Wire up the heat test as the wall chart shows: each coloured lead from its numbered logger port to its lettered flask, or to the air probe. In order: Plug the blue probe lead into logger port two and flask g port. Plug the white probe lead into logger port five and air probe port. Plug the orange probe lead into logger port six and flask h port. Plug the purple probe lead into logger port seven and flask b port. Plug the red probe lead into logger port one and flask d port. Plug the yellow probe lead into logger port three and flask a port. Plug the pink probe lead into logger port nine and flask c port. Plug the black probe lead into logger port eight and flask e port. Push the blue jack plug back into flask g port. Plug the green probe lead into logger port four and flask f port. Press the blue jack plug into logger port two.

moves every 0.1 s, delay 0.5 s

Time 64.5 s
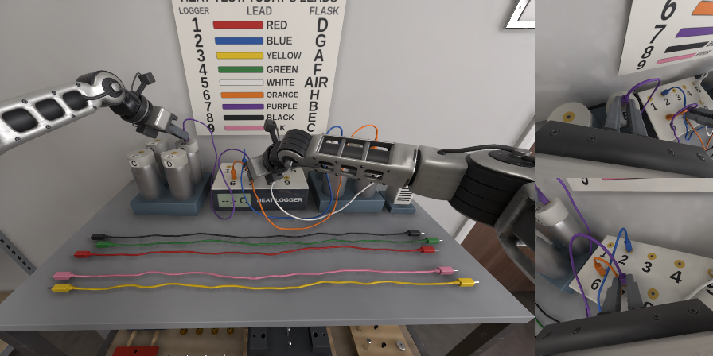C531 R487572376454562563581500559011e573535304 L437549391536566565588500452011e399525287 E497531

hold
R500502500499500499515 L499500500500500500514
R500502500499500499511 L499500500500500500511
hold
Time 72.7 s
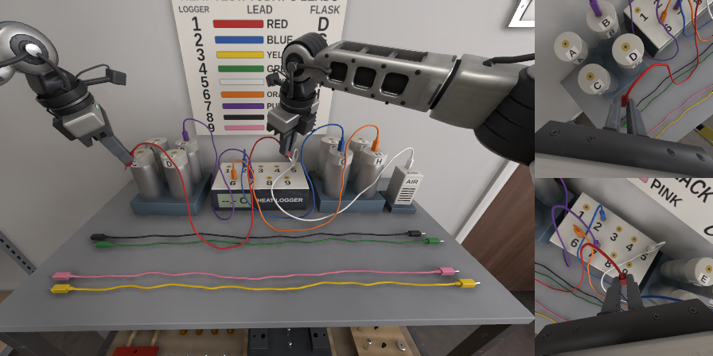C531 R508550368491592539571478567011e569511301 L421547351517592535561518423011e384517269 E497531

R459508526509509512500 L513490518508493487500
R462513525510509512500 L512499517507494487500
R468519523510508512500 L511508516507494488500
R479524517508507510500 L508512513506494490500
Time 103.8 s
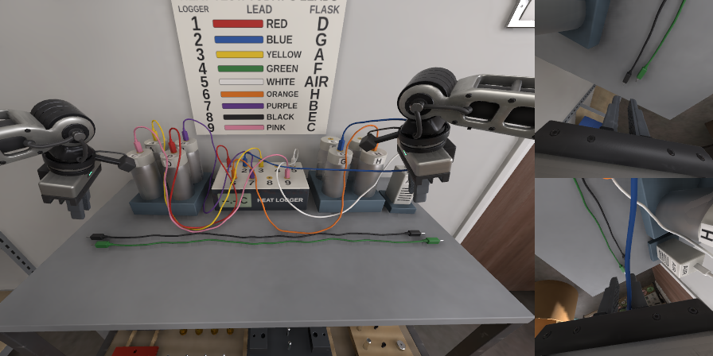C531 R579564336538592508517485598018e608515279 L395574334461592505519514403016e382524268 E497531

R503515501498497494500e493503507 L499507502497503506500
R501508500499499498500
hold
hold
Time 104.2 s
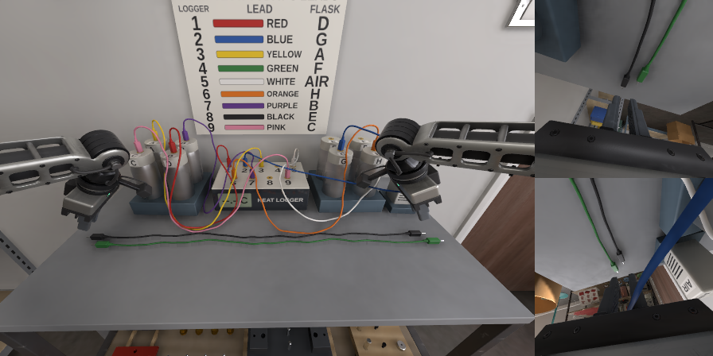C531 R589579339556583502503495600018e604520284 L393583335443582500506505400016e387527275 E497531

R500500499500500500500
hold
R501500500
hold
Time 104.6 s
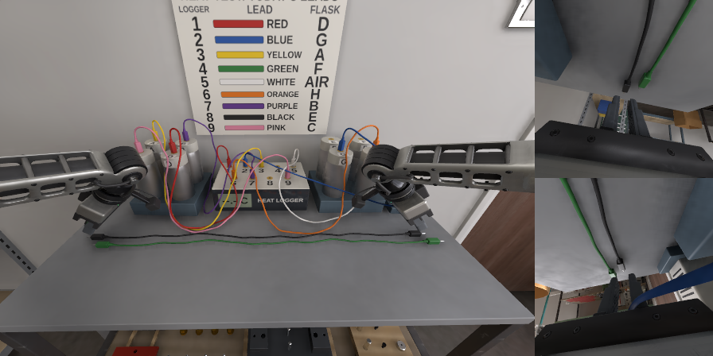C531 R591587340565576502498500600018e601522288 L393587336435576500501500400016e390528278 E497531

hold
R502507500 L500507501500499500500
R503514500 L500514502
R502517500 L501517501
R501515500 L501513500
R500509500 L501509500
R500505500
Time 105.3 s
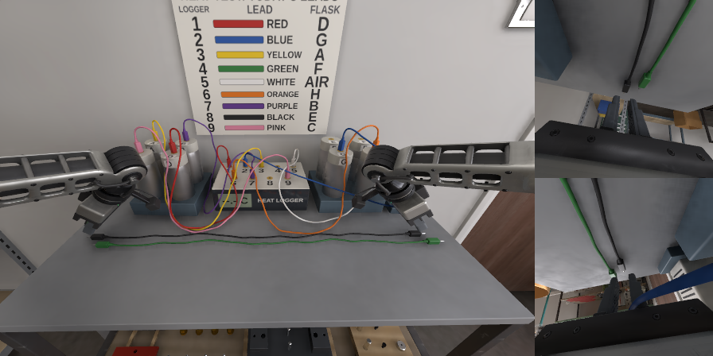C531 R591587339565576501498500600018e601523288 L393587336436577500501500400016e389528278 E497531

L500501500
hold
R500500499500501501482 L500500500500500500484
hold
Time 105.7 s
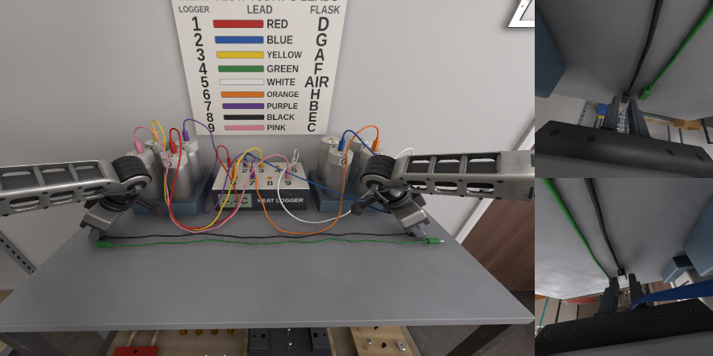C531 R591593340565576501498500600018e601525288 L393593337436577499502500400016e391531279 E497531

R501500500500500500500
hold
R500499500 L501499499
R499495498501500501500 L503492498500499499500
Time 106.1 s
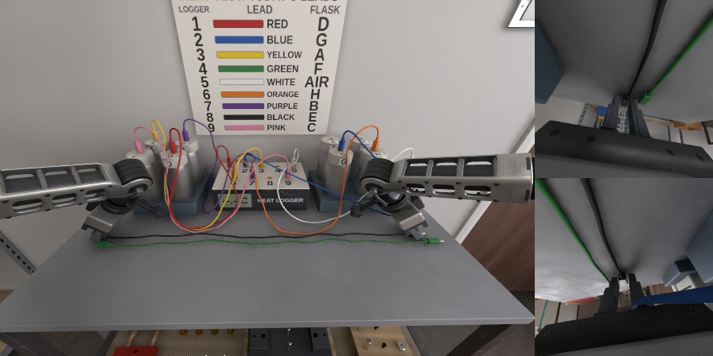C531 R591594340565576501498500600018e601526289 L393594337436577499501500400016e391531279 E497531

R498489497502501503500 L505484496501498497500
R496481496503503507500 L510473494504496493500
R494474495504505511500 L515466493506494490500
R491468495506506514500 L524461494507494487500
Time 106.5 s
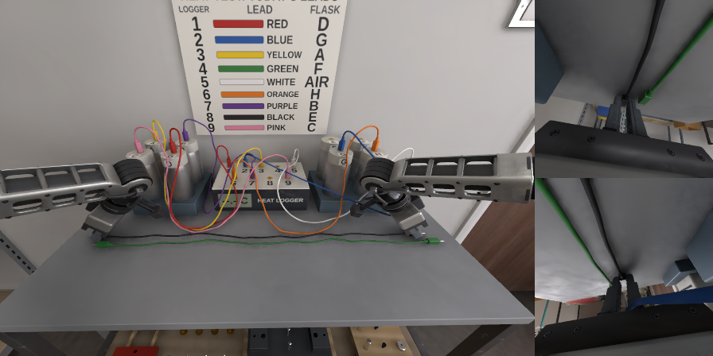C531 R591594339564577501498500600011e601526289 L393594337436577499501500400011e391531279 E497531

R489465497506507514500 L532460495507493486500
R487464501506507514500 L538462497507492486500e503481499
R486464504506507514500 L541465498507493486500e507477502
R486464507506507515500 L543468500507493486500e508480503
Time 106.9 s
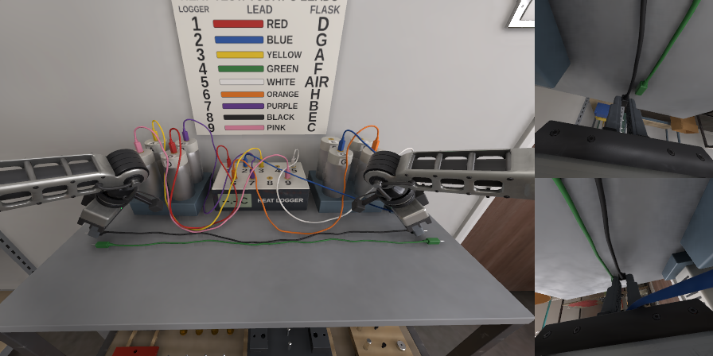C531 R591591339562578502499498600011e603524286 L395589335438579499503501400011e389528277 E497531

R484465510507507515500 L544472501507493486500e509486505
R482468513507506514500 L546475502507493486500e509491506
R482469515507506514500 L547476503508493486500e510492507
R483470517507507515500 L548477506507492486500e513491509
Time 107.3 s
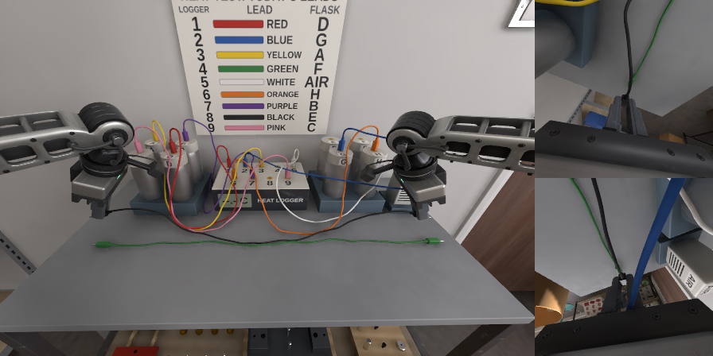C531 R585575337543590504511490599011e608519280 L409571333457590503516512402011e388521275 E497531

R483471520507507515500 L548478509507492486500
R483473523507507515500 L548480512508493485500
R484476524508507515500 L547483513508493485500
R485478526508508515500 L545486518508493486500
